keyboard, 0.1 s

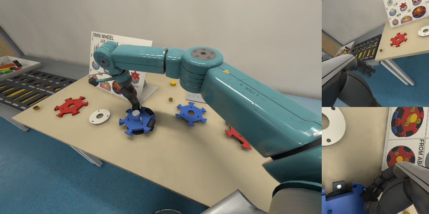R -111 337 347, 43 77 -47, -14 57 81, 19, tips 15 30 124, 24 64 125, 6 64 125. L -482 114 -61, 0 100 0, 38 0 -92, 96, tips 15 12 123, 21 -106 124, 4 -106 125. Base. Head -23 44. Camera 383, 0 70 72, 100 0 0

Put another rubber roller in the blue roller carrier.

R> x15
